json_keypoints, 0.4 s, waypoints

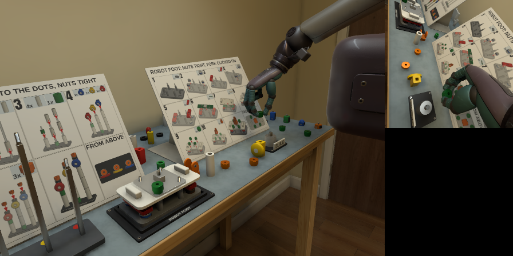R 490 -274 112, -1 0 -100, 66 76 0, 14, tips 15 32 124, 23 59 125, 7 62 125, -10 43 56, -22 42 51. Base. Camera 52 398 329, 71 -63 -31, -68 -73 -6
{"arm": {"points": [490.7, -274.1, 232.2, 478.7, -286.5, 112.3, 501.1, -260.7, 112.2], "thumb": [14.7, 31.5, 123.9], "index": [23.1, 59.4, 124.9], "middle": [6.7, 61.9, 125.4], "ring": [-9.7, 43.1, 55.7], "little": [-21.7, 41.6, 50.8]}, "base": [0.0, 0.0, 0.000]}

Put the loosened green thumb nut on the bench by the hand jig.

{"arm": {"points": [505.1, -379.2, 181.8, 495.4, -380.1, 61.7, 515.2, -377.4, 61.8], "thumb": [14.9, 44.8, 119.9], "index": [23.1, 55.4, 123.9], "middle": [6.3, 52.0, 121.5], "ring": [-9.8, 43.3, 55.5], "little": [-21.4, 41.2, 51.3]}, "base": [-0.1, 0.0, 0.000]}
